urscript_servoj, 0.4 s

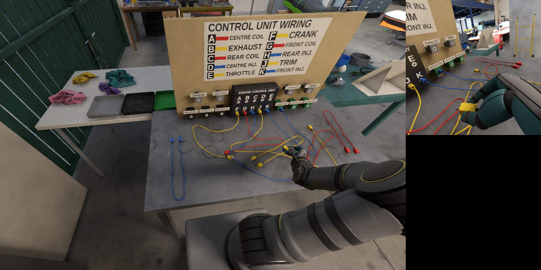R joints 97 30 42 137 -29 -36 58, 396 -283 110, 79 21 -57, 25 -97 0, 3, tips 10 28 104, 13 50 105, 6 37 53. Torso joints 586. Base. Head -8 49. Camera 15 150 705, 65 -9 -75, -14 -99 0
servoj([1.6908, 0.5231, 0.7291, 2.3906, -0.4976, -0.6310, 1.0131])
rq_move(245)
set_thumb([0.010, 0.028, 0.104])
set_index([0.013, 0.050, 0.105])
set_middle([0.006, 0.037, 0.053])
set_torso([0.586])
set_base([0.000, 0.000, 0.0000])
set_head([-0.1410, 0.8550])

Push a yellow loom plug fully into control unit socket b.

servoj([1.6906, 0.5223, 0.7294, 2.3911, -0.4971, -0.6307, 1.0131])
rq_move(255)
set_thumb([0.012, 0.041, 0.100])
set_index([0.015, 0.037, 0.101])
set_middle([0.006, 0.038, 0.053])
set_base([-0.003, 0.007, -0.0003])
